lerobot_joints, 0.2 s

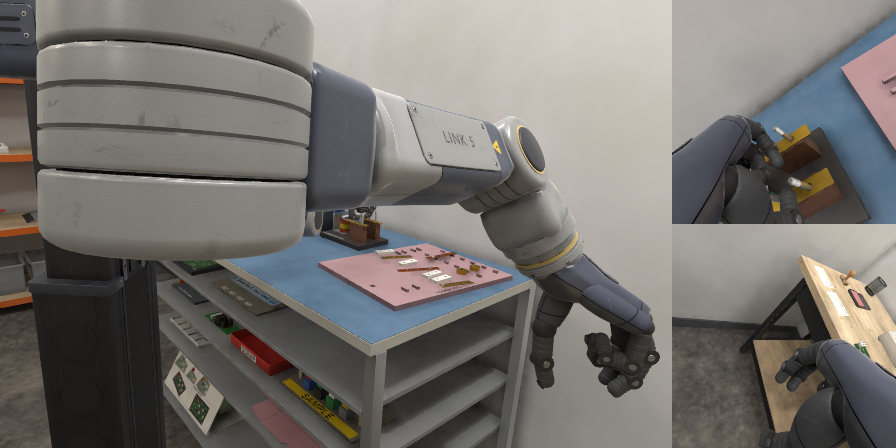R joints 65 97 -94 113 64 -60 58, 493 -240 175, 1 0 -100, 100 0 1, 49, tips 15 14 125, 24 79 126, 6 78 125, -10 40 66, -21 40 60. L joints 72 49 4 62 15 -78 -30, 304 749 81, 0 0 -100, -71 -70 0, 12, tips 17 -27 106, 17 -66 107, 7 -43 74, -10 -41 66, -22 -40 59. Torso joints 619. Base. Camera 251 -658 428, -2 97 -25, 100 3 4
{"right_j1.pos": 64.7, "right_j2.pos": 97.3, "right_j3.pos": -94.3, "right_j4.pos": 112.7, "right_j5.pos": 63.8, "right_j6.pos": -60.0, "right_j7.pos": 57.7, "right_grip.pos": 51, "right_thumb_x.pos": 15.0, "right_thumb_y.pos": 14.4, "right_thumb_z.pos": 124.5, "right_index_x.pos": 23.9, "right_index_y.pos": 78.7, "right_index_z.pos": 125.6, "right_middle_x.pos": 5.9, "right_middle_y.pos": 78.4, "right_middle_z.pos": 125.4, "right_ring_x.pos": -10.2, "right_ring_y.pos": 39.8, "right_ring_z.pos": 66.5, "right_little_x.pos": -21.3, "right_little_y.pos": 39.6, "right_little_z.pos": 59.7, "left_j1.pos": 72.2, "left_j2.pos": 48.6, "left_j3.pos": 4.3, "left_j4.pos": 61.8, "left_j5.pos": 15.4, "left_j6.pos": -77.9, "left_j7.pos": -30.3, "left_grip.pos": 13, "left_thumb_x.pos": 17.5, "left_thumb_y.pos": -27.4, "left_thumb_z.pos": 106.3, "left_index_x.pos": 17.3, "left_index_y.pos": -66.5, "left_index_z.pos": 107.4, "left_middle_x.pos": 6.6, "left_middle_y.pos": -43.3, "left_middle_z.pos": 73.7, "left_ring_x.pos": -10.0, "left_ring_y.pos": -40.7, "left_ring_z.pos": 65.5, "left_little_x.pos": -21.7, "left_little_y.pos": -39.5, "left_little_z.pos": 59.2, "t1.pos": 619.4, "forward.pos": 0.0, "left.pos": 0.0, "turn_left.pos": 0.0}

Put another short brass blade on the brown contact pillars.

{"right_j1.pos": 64.7, "right_j2.pos": 97.3, "right_j3.pos": -94.3, "right_j4.pos": 112.8, "right_j5.pos": 63.8, "right_j6.pos": -60.0, "right_j7.pos": 57.7, "right_grip.pos": 51, "right_thumb_x.pos": 15.1, "right_thumb_y.pos": 14.2, "right_thumb_z.pos": 124.5, "right_index_x.pos": 23.9, "right_index_y.pos": 78.7, "right_index_z.pos": 125.5, "right_middle_x.pos": 5.8, "right_middle_y.pos": 77.5, "right_middle_z.pos": 125.4, "right_ring_x.pos": -10.3, "right_ring_y.pos": 39.9, "right_ring_z.pos": 66.4, "right_little_x.pos": -21.7, "right_little_y.pos": 39.6, "right_little_z.pos": 59.1, "left_j1.pos": 72.1, "left_j2.pos": 51.1, "left_j3.pos": 4.3, "left_j4.pos": 63.0, "left_j5.pos": 14.9, "left_j6.pos": -81.5, "left_j7.pos": -29.1, "left_grip.pos": 13, "left_thumb_x.pos": 17.5, "left_thumb_y.pos": -27.5, "left_thumb_z.pos": 106.8, "left_index_x.pos": 17.2, "left_index_y.pos": -66.4, "left_index_z.pos": 107.3, "left_middle_x.pos": 6.6, "left_middle_y.pos": -43.4, "left_middle_z.pos": 73.8, "left_ring_x.pos": -10.0, "left_ring_y.pos": -40.7, "left_ring_z.pos": 65.6, "left_little_x.pos": -21.8, "left_little_y.pos": -39.7, "left_little_z.pos": 58.7, "t1.pos": 619.4, "forward.pos": 0.0, "left.pos": -0.1, "turn_left.pos": 0.0}
